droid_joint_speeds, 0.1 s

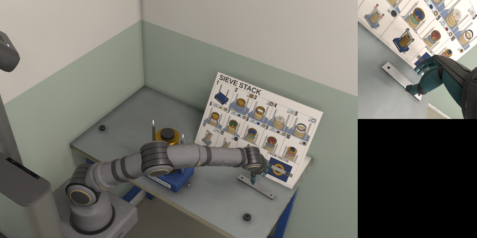R joints 67 51 31 68 2 38 -47, 504 -383 57, 0 0 -100, 99 -11 0, 42, tips 13 12 105, 18 66 105, 3 66 106. Torso joints 427. Base. Camera -506 -713 1207, 63 42 -65, 56 -83 1

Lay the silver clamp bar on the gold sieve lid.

[0.03, 0.07, 0.03, 0.06, 0.00, -0.09, -0.09, 0.48, 0.000, 0.000, 0.000, 0.000, 0.000, 0.000, 0.000, 0.000, 0.000, 0.000, 0.000, 0.000, 0.00]
